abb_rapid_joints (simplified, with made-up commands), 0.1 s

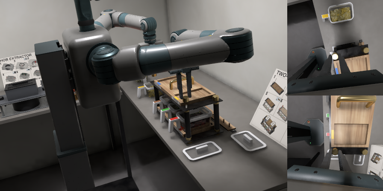R joints 96 30 -95 134 -88 85 -159, 416 -91 241, 0 0 -100, 99 -14 0, 27. L joints 99 66 -99 138 92 -87 158, 414 310 243, -1 0 -100, 100 -6 -1, 27. Torso joints 778. Base. Camera -117 -1295 820, 25 89 -39, 94 -32 -12
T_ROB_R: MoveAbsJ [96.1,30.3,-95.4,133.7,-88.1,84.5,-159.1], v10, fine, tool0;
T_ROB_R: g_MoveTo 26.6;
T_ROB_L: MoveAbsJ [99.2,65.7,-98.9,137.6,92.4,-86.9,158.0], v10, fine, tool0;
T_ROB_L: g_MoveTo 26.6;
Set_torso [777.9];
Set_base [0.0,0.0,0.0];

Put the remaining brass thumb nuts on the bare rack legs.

T_ROB_R: MoveAbsJ [95.7,31.7,-96.2,135.1,-89.3,83.9,-167.3], v80, fine, tool0;
T_ROB_R: g_MoveTo 0.9;
T_ROB_L: MoveAbsJ [98.8,64.2,-100.2,138.6,90.4,-85.6,170.4], v100, fine, tool0;
T_ROB_L: g_MoveTo 1.0;
Set_base [-0.1,0.0,0.0];
